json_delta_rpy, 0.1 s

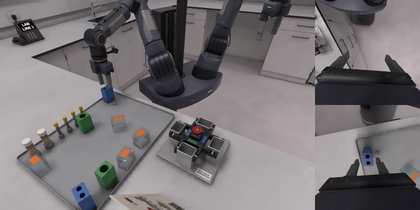R -67 -448 1005, 0 0 -100, 96 28 0, 51. L 354 125 1226, 0 0 -100, 0 100 0, 110. Base. Camera 706 -691 1471, -64 46 -62, 60 80 -2

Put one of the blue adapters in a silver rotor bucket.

{"right": {"position": {"x": 0.5, "y": -0.6, "z": -5.8}}}
